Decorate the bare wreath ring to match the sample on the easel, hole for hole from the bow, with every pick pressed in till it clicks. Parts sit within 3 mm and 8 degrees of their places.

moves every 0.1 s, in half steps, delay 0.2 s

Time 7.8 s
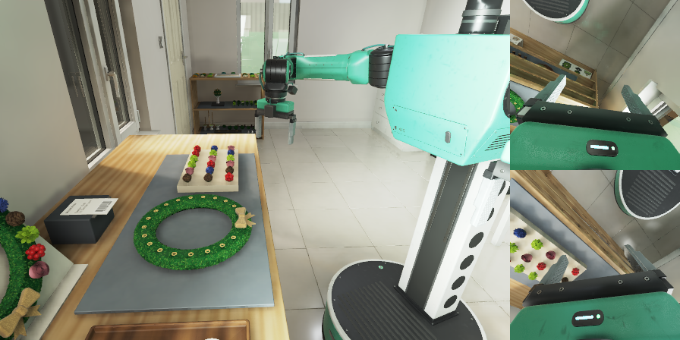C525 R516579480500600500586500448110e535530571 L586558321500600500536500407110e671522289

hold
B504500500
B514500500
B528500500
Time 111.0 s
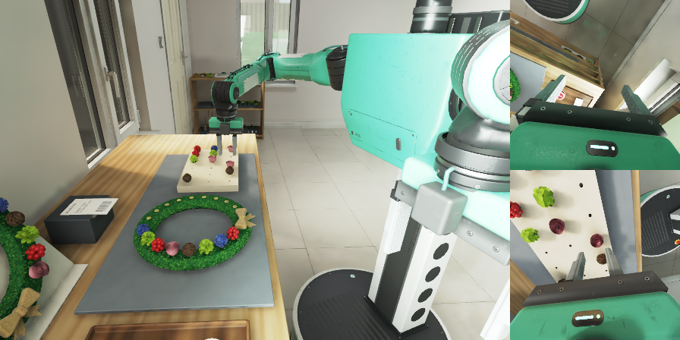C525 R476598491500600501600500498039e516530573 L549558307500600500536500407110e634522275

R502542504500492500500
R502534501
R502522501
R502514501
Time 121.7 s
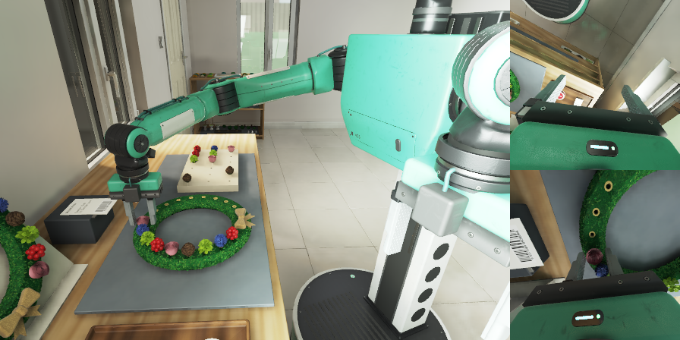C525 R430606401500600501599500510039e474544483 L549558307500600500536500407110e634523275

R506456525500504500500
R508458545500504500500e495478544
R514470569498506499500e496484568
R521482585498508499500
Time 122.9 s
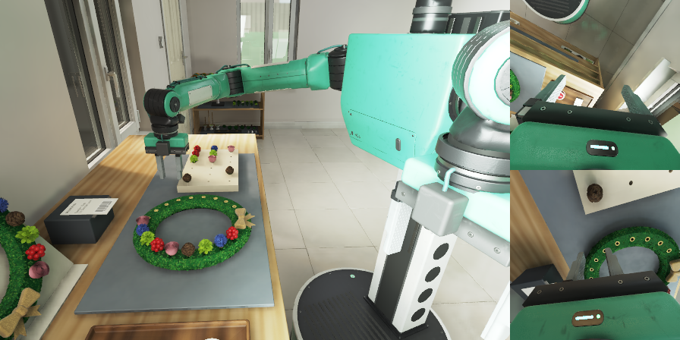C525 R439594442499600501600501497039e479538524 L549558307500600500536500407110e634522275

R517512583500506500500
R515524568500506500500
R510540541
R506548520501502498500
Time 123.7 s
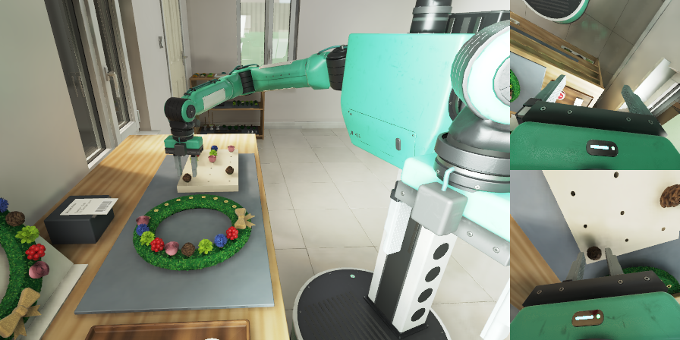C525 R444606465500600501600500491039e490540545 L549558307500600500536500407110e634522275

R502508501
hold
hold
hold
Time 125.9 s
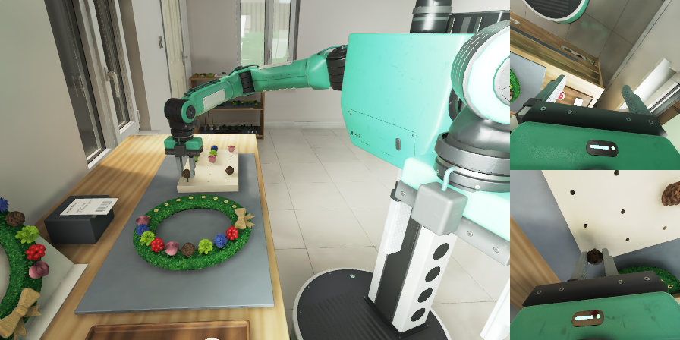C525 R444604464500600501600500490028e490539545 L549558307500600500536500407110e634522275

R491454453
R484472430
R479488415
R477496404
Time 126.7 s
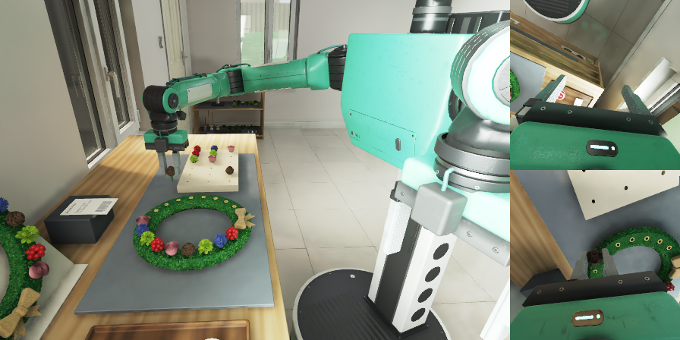C525 R437593437501600501600500490028e477537519 L549558307500600500536500407110e634522275

R480498422
R483502431
R487508441
R491516453
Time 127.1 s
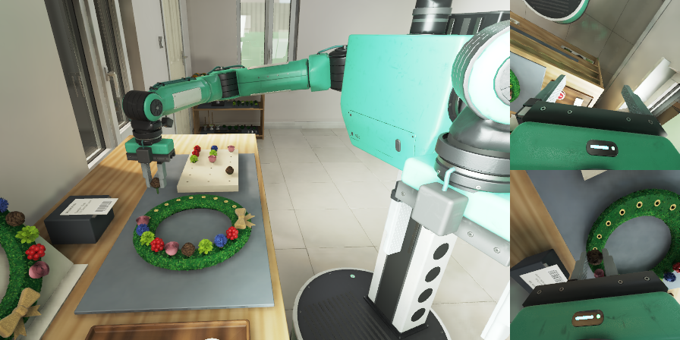C525 R432593420501600501600499490028e473538501 L549558307500600500536500407110e634523275

R493522465
R496526484
R498524496
R499514502
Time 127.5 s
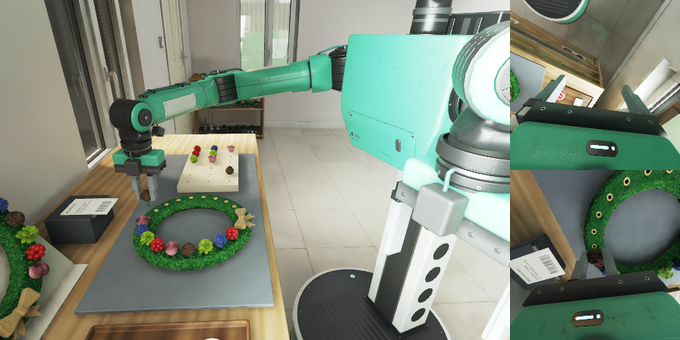C525 R430596411500600501600500490028e473539493 L549558307500600500536500407110e634523275

hold
hold
hold
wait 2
R502498504
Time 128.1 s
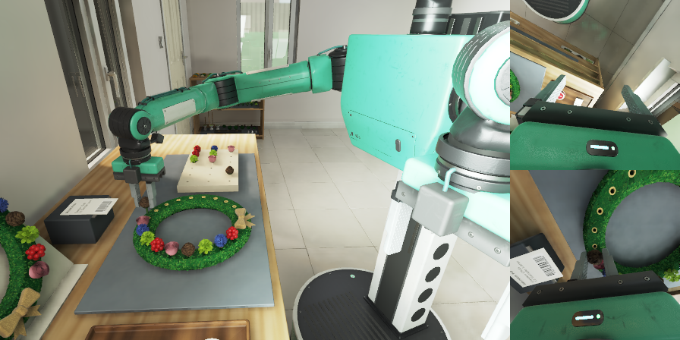C525 R430600410500600501600500490028e473541492 L549558307500600500536500407110e634523275

R501498505
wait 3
R502500501
R502504501
R501508503
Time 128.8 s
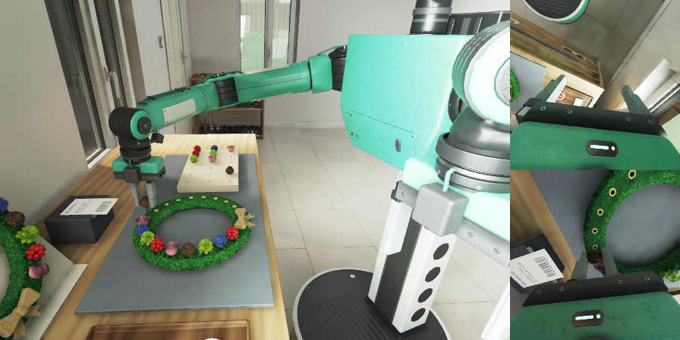C525 R430600410500600501600500490028e473541493 L549558307500600500536500407110e634523275

R501508503
R501508503
R499508502
R501510503e500500496
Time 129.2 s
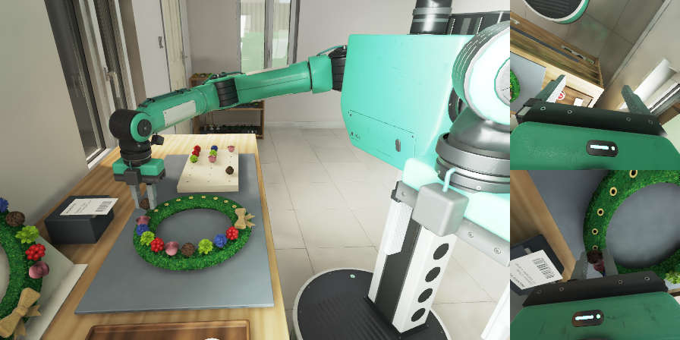C525 R430601410500600501600500490028e473542492 L549558307500600500536500407110e634523275

R501510503
R501508503
R501510503
R501508503
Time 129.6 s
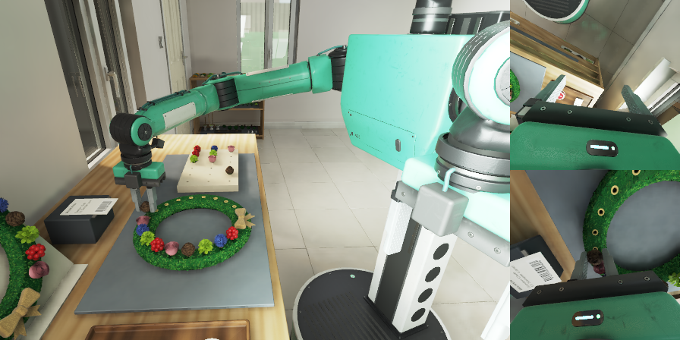C525 R429604410500600501600500490028e474542492 L549558307500600500536500407110e634523275

R501510503
R501508503
R501508503
R502508504
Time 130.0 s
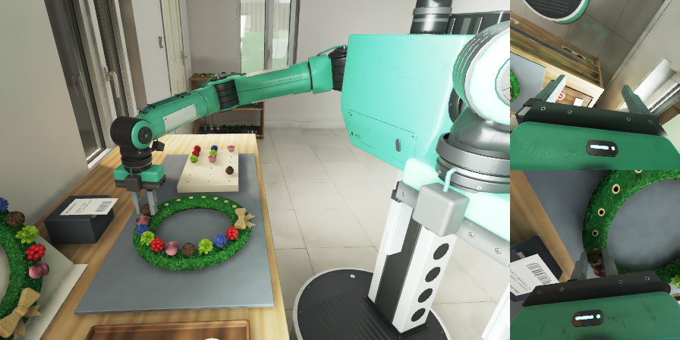C525 R429606410500600501600500490028e474544492 L549558307500600500536500407110e634523275

R502508504
R501506505
R501504505
hold
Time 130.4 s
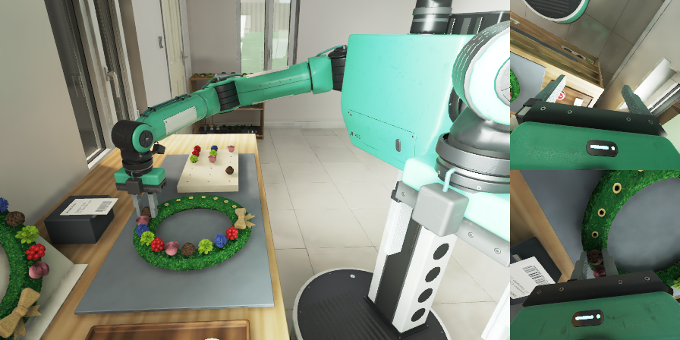C525 R430608410500600501600500490028e474544492 L549558307500600500536500407110e634523275

R502502504500500500500
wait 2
R501496505
R501494505
hold
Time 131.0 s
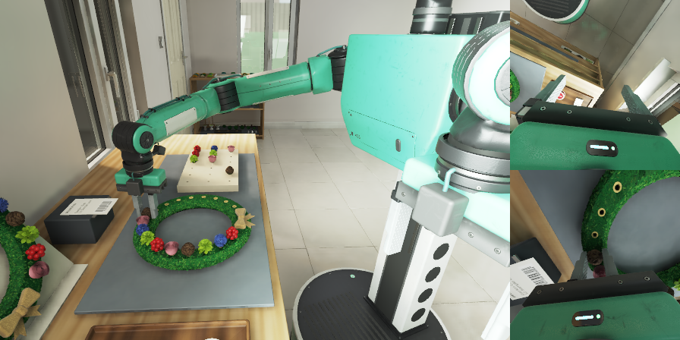C525 R430608410500600501600500490028e474545492 L549558307500600500536500407110e634523275

hold
hold
hold
hold
hold
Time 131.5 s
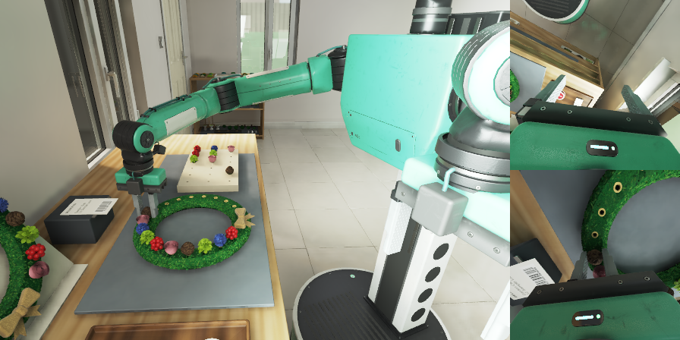C525 R429608411499600501600501490028e474544493 L549558307500600500536500407110e634523275

hold
R502496501498500499515
R503496502498500499511
hold
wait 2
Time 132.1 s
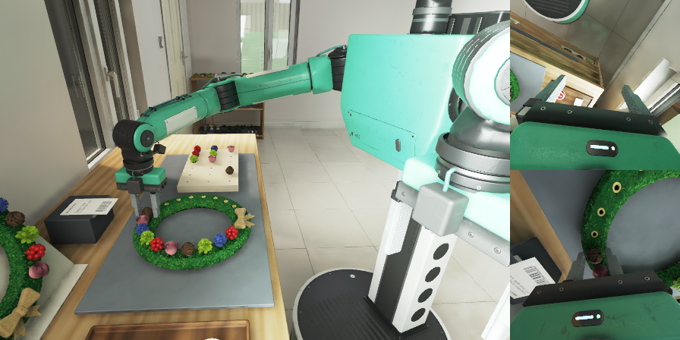C525 R430607410499600500600501491039e474544493 L549558307500600500536500407110e634523275

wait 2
R501488503
R501476503
R499462502
R501456503
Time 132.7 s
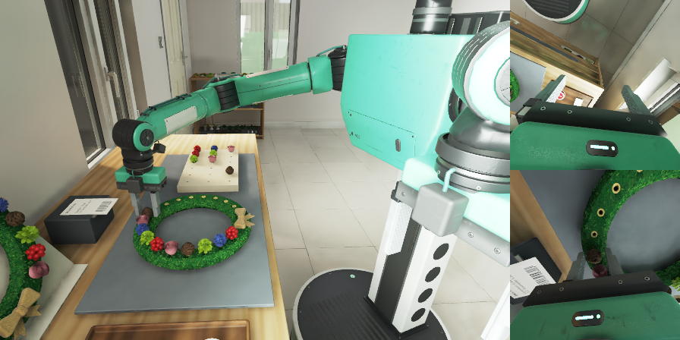C525 R430606410500600500600500490039e474544493 L549558307500600500536500407110e634523275

R502454520500502500500
R506460541500504500500
R507470565500506500500e502484558
R509482585500508500500e506488574
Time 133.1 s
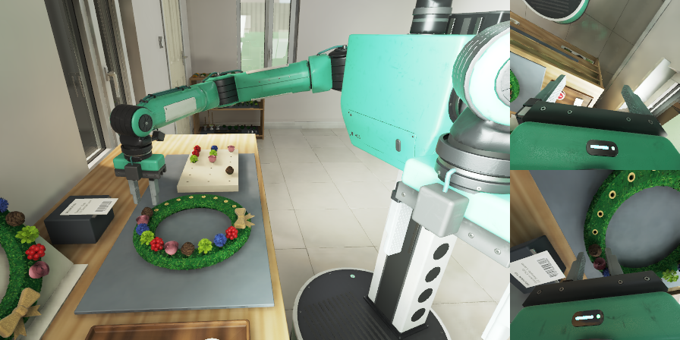C525 R430597414500600500599500489039e473540497 L549559307500600500536500407110e634523275

R512492599501508498500e514494588
R514498604501508498500e519498591
R513496606500508500500
R513496606500508500500
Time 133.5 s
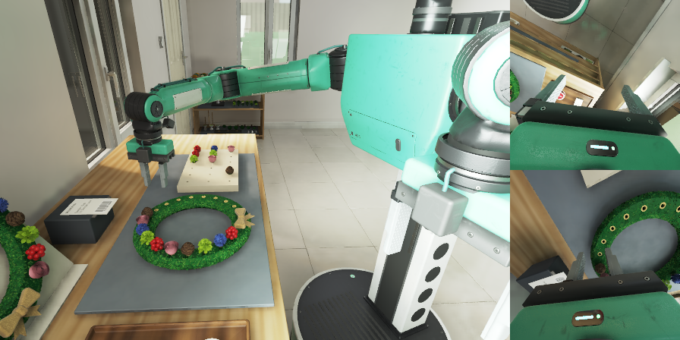C525 R432595431500600501599500484039e475538511 L549558307500600500536500407110e634522275

R511496605500506500500
R511498605501508498500
R512498603501508498500
R514498604500508500500
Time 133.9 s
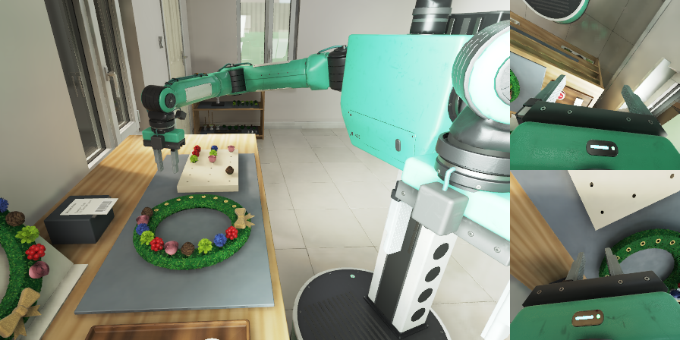C525 R434594453499600501598501479039e481538531 L549558307500600500536500407110e634523275

R514498604500508500500e546484575
R514500607501508498500
R514500604500508500500
R515500605500508500500
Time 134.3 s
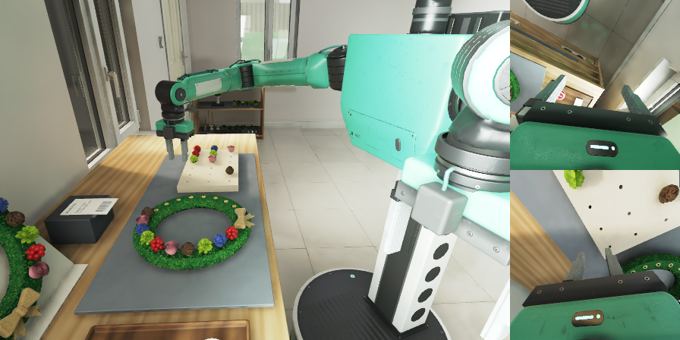C525 R437594474500600501596501473039e491536548 L549558307500600500536500407110e634522275

R515496603500508500500
R511498601501508498500
R509502597500506500500
R509506592500506500500
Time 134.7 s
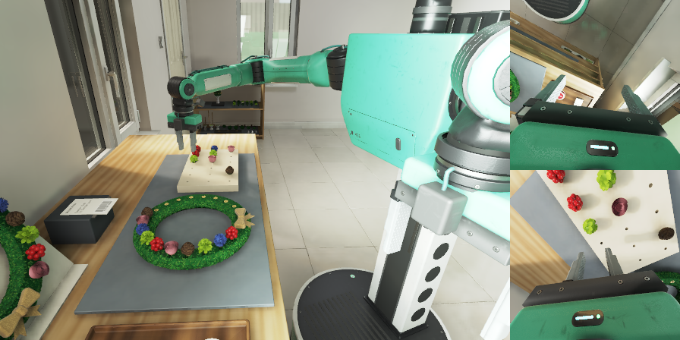C525 R440594499500600501594500467039e505532565 L549558307500600500536500407110e634522275

R510518579500506500500
R507530558500506500500
R504544535
R502548515500502500500
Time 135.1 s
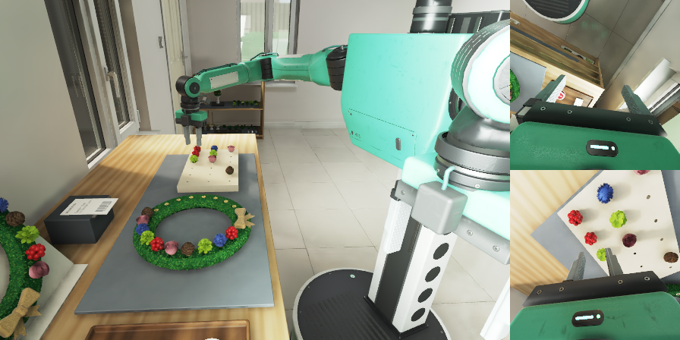C525 R441597514500600500593500463039e513530571 L549558307500600500536500407110e634522275

R502544504
R503534499
R503522499
R500514500
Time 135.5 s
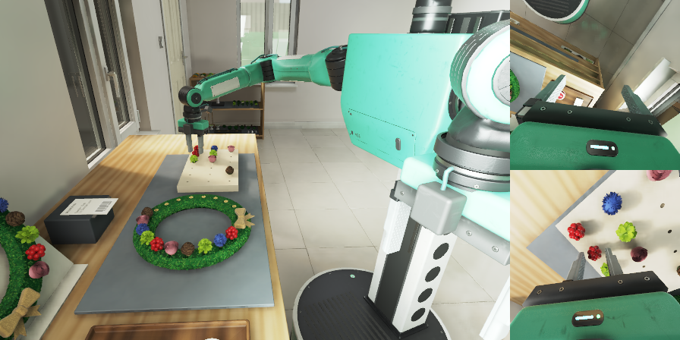C525 R441607517500600500592500462039e515532572 L549558307500600500536500407110e634522275

hold
hold
R503498499
hold
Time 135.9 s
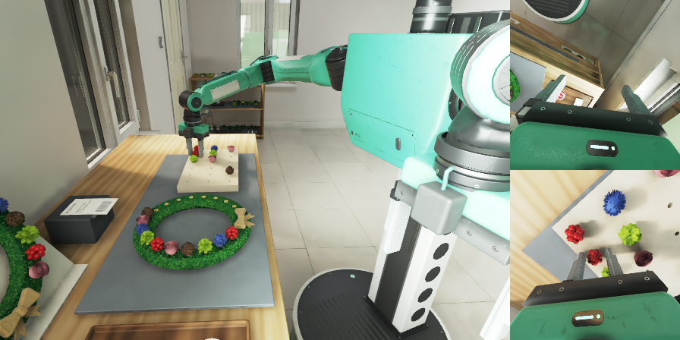C525 R441610517500600500592500462039e514533571 L549558307500600500536500407110e634522275

hold
hold
hold
R503498499
R502498497
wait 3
R502498501500500500461
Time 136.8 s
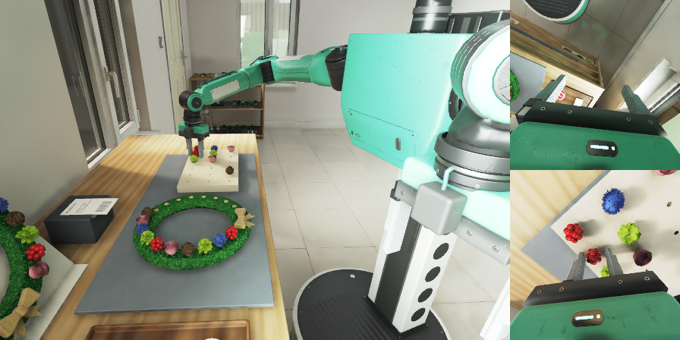C525 R441610517500600500592500462039e514533571 L549558307500600500536500407110e634522275

hold
hold
hold
hold
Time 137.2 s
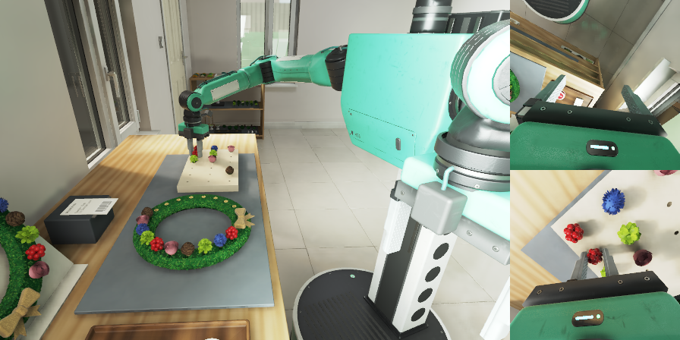C525 R441610517500600500592500462028e514533571 L549558307500600500536500407110e634522275

hold
R503490499
R503480499
R503468499
R503458499
R502448497
R500444488e493488496
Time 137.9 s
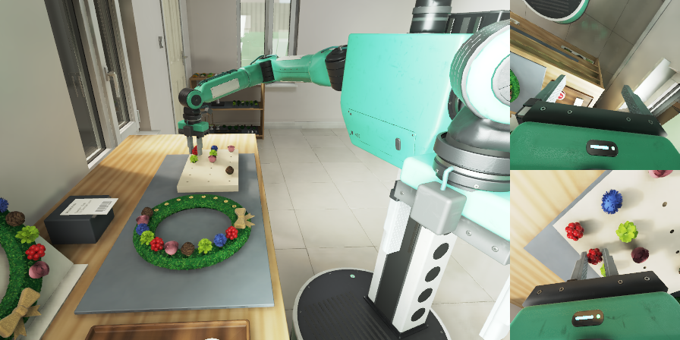C525 R441606517500600500592500462028e514532572 L549558307500600500536500407110e634522275

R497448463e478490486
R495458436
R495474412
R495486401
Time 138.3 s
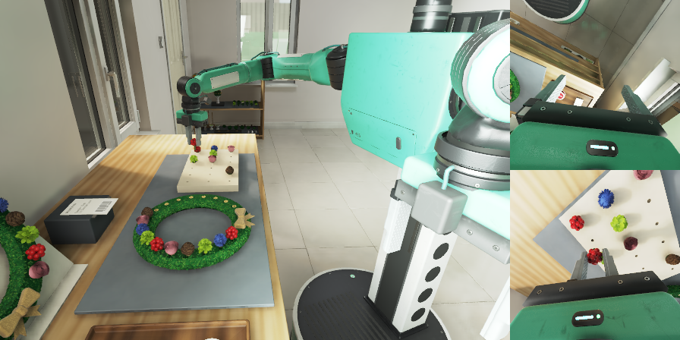C525 R441596513500600500592500462028e513529571 L549558307500600500536500407110e634522275

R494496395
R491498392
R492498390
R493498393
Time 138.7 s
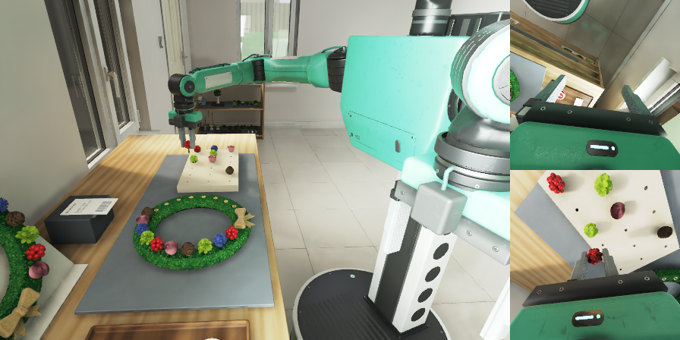C525 R439592494500600501592500462028e502532562 L549558307500600500536500407110e633523275

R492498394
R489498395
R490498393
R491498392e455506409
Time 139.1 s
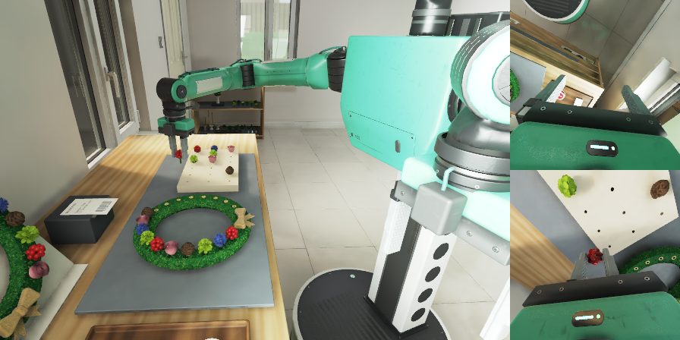C525 R437592468500600501592500462029e487536543 L549558307500600500536500407110e634523275

R494498395e459502409
R493498400
R495498405
R495494412
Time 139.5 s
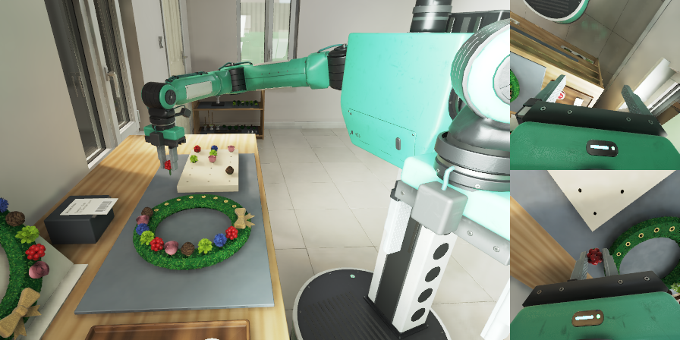C525 R435592448501600501592500462028e481537529 L549558307500600500536500407110e634522275

R495500420
R494508429
R494518445
R496526460
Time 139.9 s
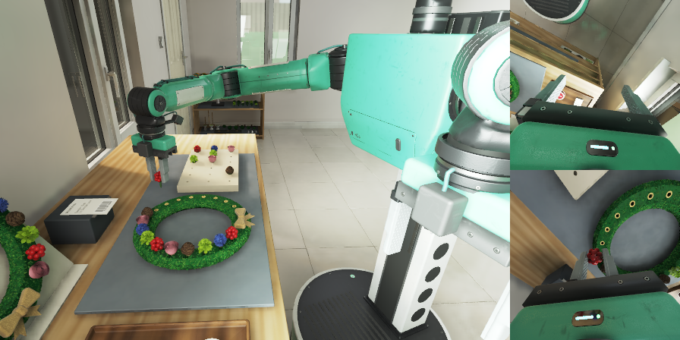C525 R433592429501600501592500462028e475538512 L549558307500600500536500407110e634522275

R499528478
R501524494e498506487
R502514501
hold
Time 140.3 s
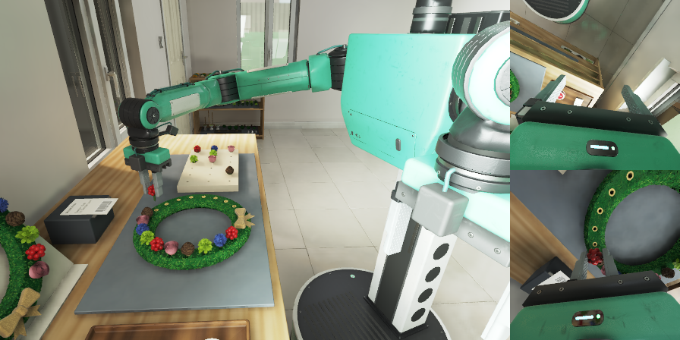C525 R432597419500600501592500462028e474541502 L549558307500600500536500407110e634522275

hold
hold
hold
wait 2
R501498505
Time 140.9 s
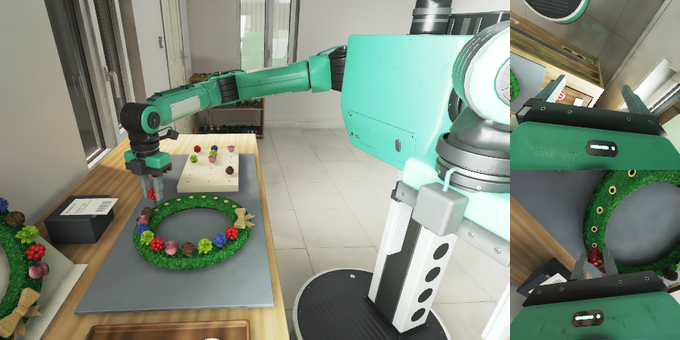C525 R432599419500600501592500462028e474541502 L549558307500600500536500407110e634523275

hold
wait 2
R502500501
R501504503
R499508502
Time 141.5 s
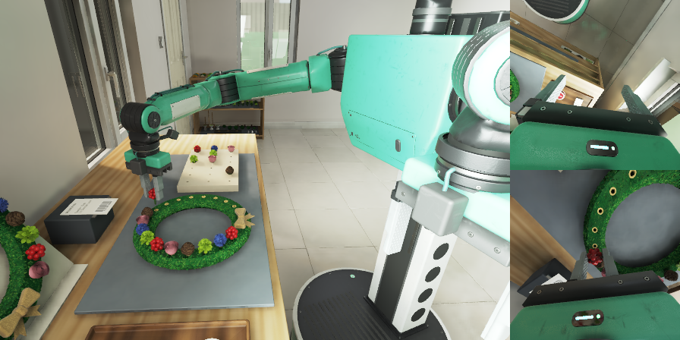C525 R432599419500600501592500462028e474541503 L549558307500600500536500407110e634523275

R498510503
R500510504
R500510504
R501508503
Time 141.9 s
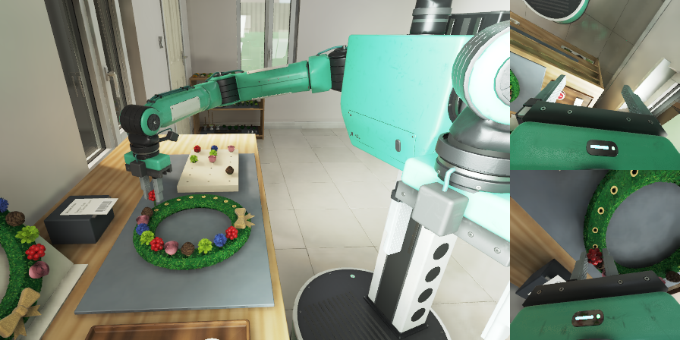C525 R432601419500600501592500462028e474542502 L549558307500600500536500407110e634523275

R502508501
R502510501
R502510501
R501512503
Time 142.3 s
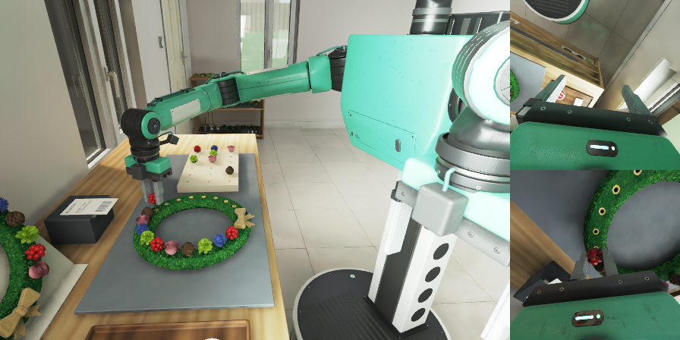C525 R432603420500600500592500462028e474543503 L549558307500600500536500407110e634523275

R500514504
R499516506
R499514506
R500510504
